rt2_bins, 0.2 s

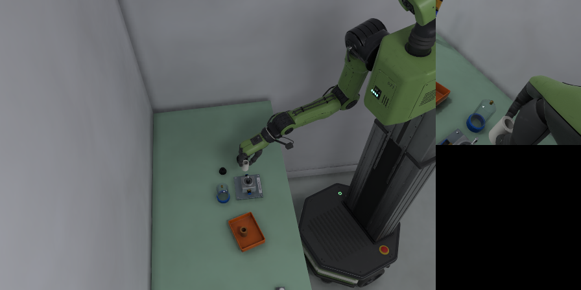R 487 -212 151, 34 -3 -94, 94 -7 34, 15, tips 15 24 124, 15 63 125, 7 45 62, -11 43 56. Camera 876 561 1478, -20 -55 -81, -90 44 -7

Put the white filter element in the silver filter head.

0 119 107 128 128 128 117 255 128 128 128 128 128 128 128 128 128 128 128 128
